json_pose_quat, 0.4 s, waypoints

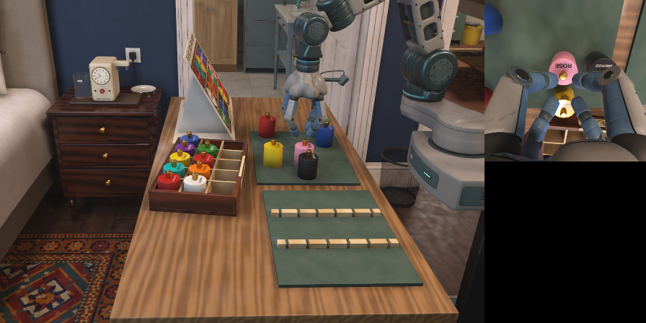R 459 -78 118, 0 0 -100, 72 70 0, 34, tips 0 -26 157, 27 0 157, 0 26 157, -26 0 157. Base. Camera 684 1111 585, -5 -90 -43, -100 4 2
{"arm": {"position": [0.459, -0.078, 0.118], "rotation": [0.002, 0.388, 0.922, 0.000], "gripper": 0.034, "thumb": [0.000, -0.026, 0.157], "index": [0.027, 0.000, 0.157], "middle": [0.000, 0.026, 0.157], "ring": [-0.026, 0.000, 0.157]}, "base": [0.000, 0.000, 0.000]}

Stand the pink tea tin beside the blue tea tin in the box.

{"arm": {"position": [0.446, -0.079, 0.108], "rotation": [-0.002, 0.388, 0.922, -0.001], "thumb": [0.000, -0.027, 0.157], "index": [0.026, 0.000, 0.157]}}
